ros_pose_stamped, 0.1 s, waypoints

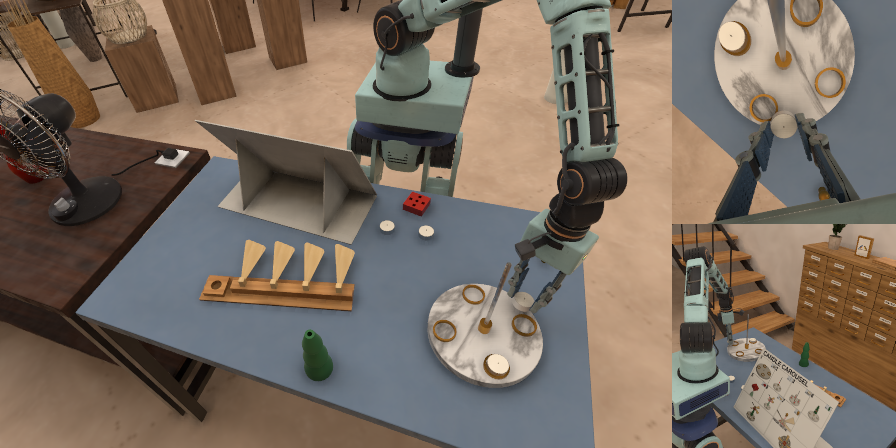R 453 366 74, 10 -6 -99, -48 -88 1, 36. Base. Camera 967 216 771, -62 -30 -73, -35 93 -9
pose: {position: {x: 0.4528, y: 0.3664, z: 0.0741}, orientation: {x: 0.967, y: -0.246, z: 0.056, w: 0.019}}
gripper: {position: 0.0362}
base: {forward: 0.0000, left: 0.0000, turn_left: 0.000}

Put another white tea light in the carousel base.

pose: {position: {x: 0.4902, y: 0.3756, z: 0.0698}, orientation: {x: 0.967, y: -0.246, z: 0.067, w: 0.017}}
gripper: {position: 0.0264}
base: {forward: 0.0003, left: 0.0004, turn_left: 0.000}
